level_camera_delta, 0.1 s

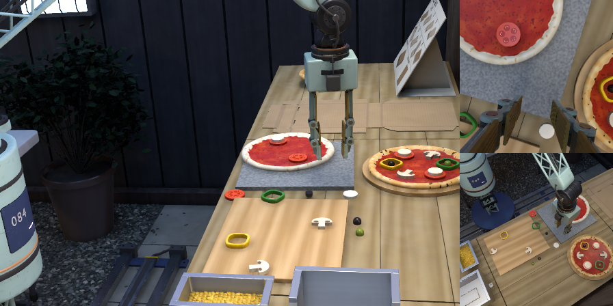R 199 680 1607, -1 100 1, 100 1 -1, 52. Camera 780, -3 39 92, 100 8 0

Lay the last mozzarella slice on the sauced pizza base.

R519514455499508499500
